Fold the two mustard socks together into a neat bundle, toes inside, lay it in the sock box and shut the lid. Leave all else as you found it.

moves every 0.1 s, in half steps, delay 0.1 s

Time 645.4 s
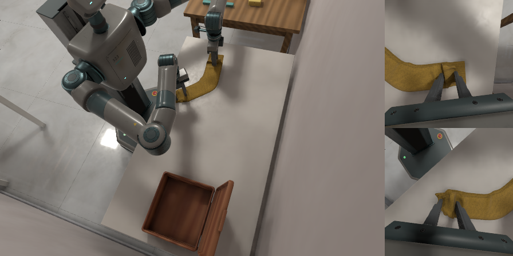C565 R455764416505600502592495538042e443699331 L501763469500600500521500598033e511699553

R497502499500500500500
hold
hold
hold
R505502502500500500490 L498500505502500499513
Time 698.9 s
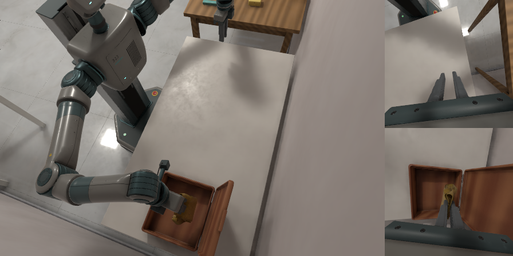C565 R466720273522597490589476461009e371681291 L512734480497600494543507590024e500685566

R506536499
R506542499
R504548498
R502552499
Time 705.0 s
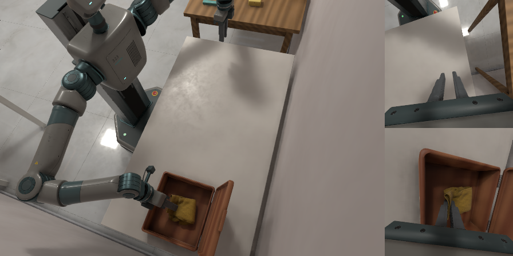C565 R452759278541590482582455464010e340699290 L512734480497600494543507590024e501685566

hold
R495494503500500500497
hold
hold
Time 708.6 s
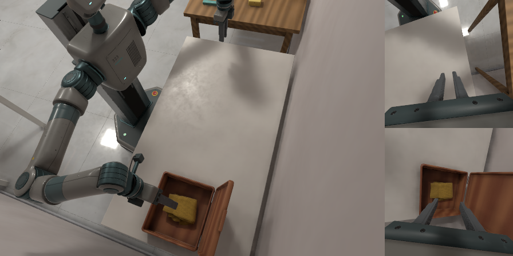C565 R454717278536592487586461467069e349686289 L512734480497600494543507590024e500685566

R536426487496498493500
R540426482496498493500
R547428481496498493500
R554426478
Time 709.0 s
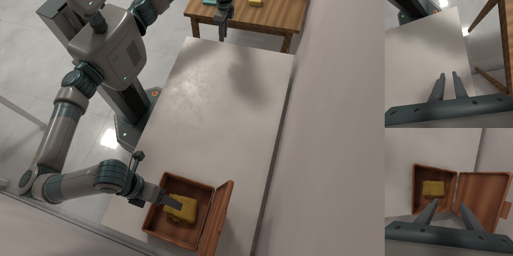C565 R460705275540591486585458469069e356682290 L512734480497600494543507590024e500685566

R562426476497500495500
R572424474497500495500e580452516
R578424473497500495500
R580428472497500495500
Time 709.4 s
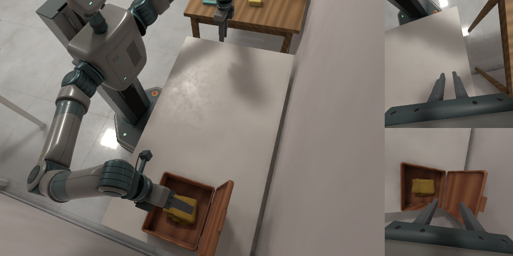C565 R470694272542589486584455470069e368675292 L512734480497600494543507590024e500685566

R580432472496500496500
R574442470496500496500
R568452471496500496500
R561464474497500495500
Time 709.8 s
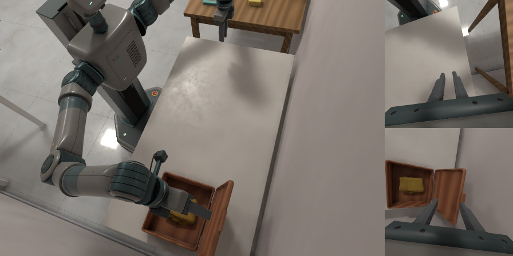C565 R485682266544588485583453471069e383667297 L512734480497600494543507590024e500685566

R552474479497500495500
R543490483
R533506486496500497500
R524528490
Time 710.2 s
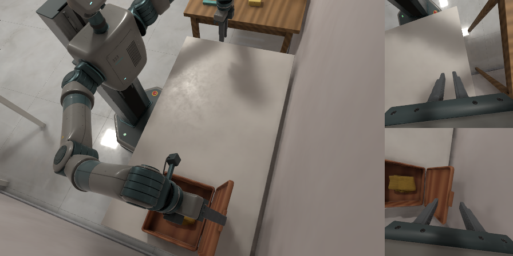C565 R494679263546587485582451471069e394663302 L512734480497600494543507590024e500685566

R518540491
R511532495
R504518498
hold
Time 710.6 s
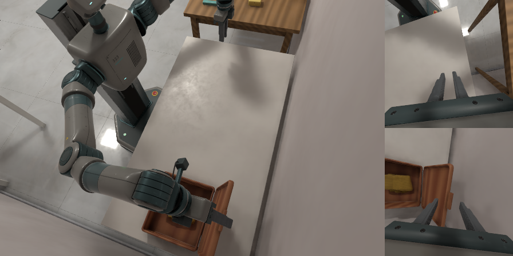C565 R498684261547587484582451472069e397665302 L512734480497600494543507590024e500685566

hold
hold
hold
R501508497
R504516496
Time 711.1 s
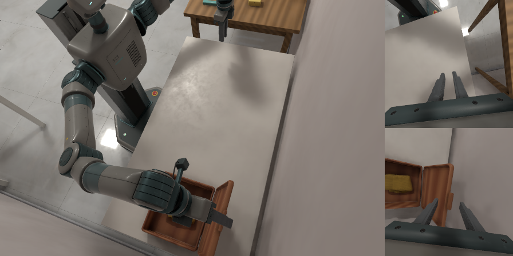C565 R498685262547587484582450472069e397666302 L512734480497600494543507590024e500685566

R511528495
R513534494
R513534496
R510528497
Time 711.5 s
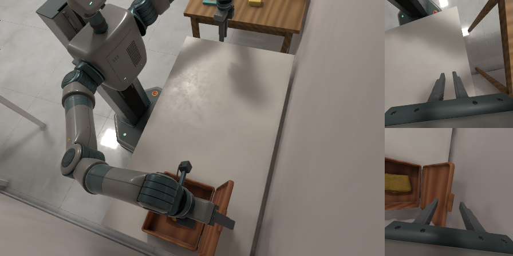C565 R500689261547587484582451472069e398668301 L512734480497600494543507590024e500685566

R506516499
hold
hold
hold
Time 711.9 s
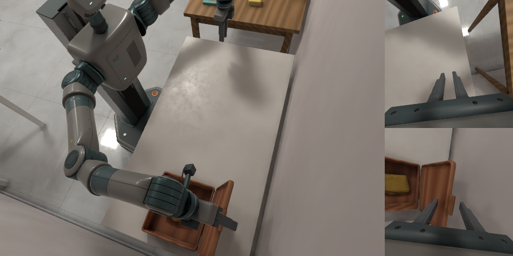C565 R501693260547587484582450472069e398670301 L512734480497600494543507590024e500685566

R488496504499500498476
R477494507
R469494509
R466494512501500497500
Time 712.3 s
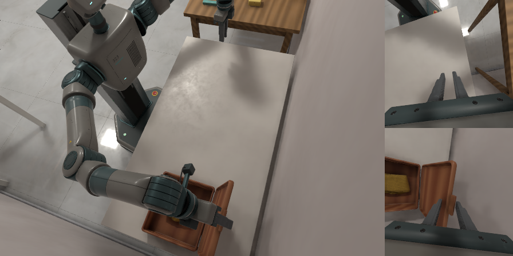C565 R500692260547587483582450472045e396670300 L513734480497600494543507590024e500685566

R464494513
R461496515501500497500
R458498514499500498500
R458498514498500496500
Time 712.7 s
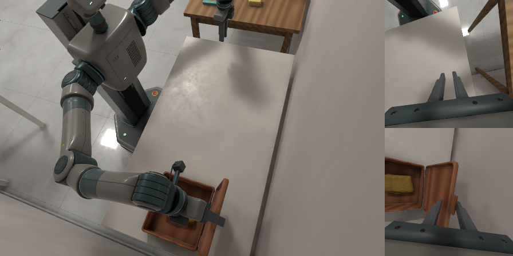C565 R495691262548586483581449472045e389671297 L512734480497600494543507590024e500685566

R456498515498500496500
R456498515499500494500
R453498517499498494500
R452500519499498494500
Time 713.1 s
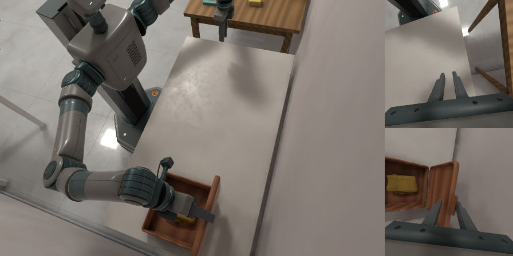C565 R488691265551584482580446472045e380674294 L512734480497600494543507590024e500685566

R449502519499500494500
R451504518498500492500
R451506518498500492500
R451506518498500492500
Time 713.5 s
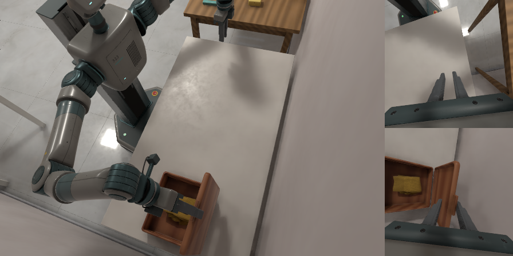C565 R479692267554582481577443473045e369677291 L512734480497600494543507590024e500685566

R449510519498500492500
R449512519
R448514521497498495500
R449516523497498495500
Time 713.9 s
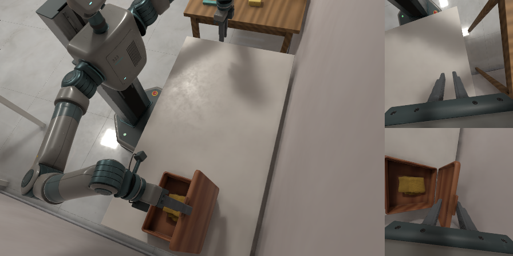C565 R471694270558579480574439474045e357681290 L512734480497600494543507590024e500685566

R450518520498500492500
R452522519498500492500e433520504
R454526516499500494500e438516506
R457526517499498494500
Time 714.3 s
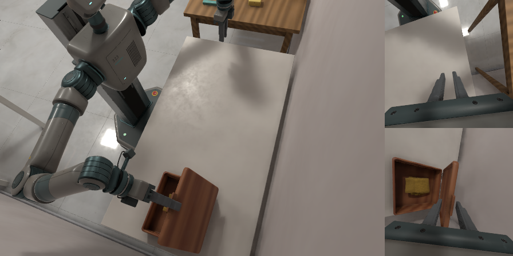C565 R463697273561576478572435475045e346685290 L512734480497600494543507590024e500685566

R461526515
R462526514498500496500
R464526513497500495500
R466526512497500495500
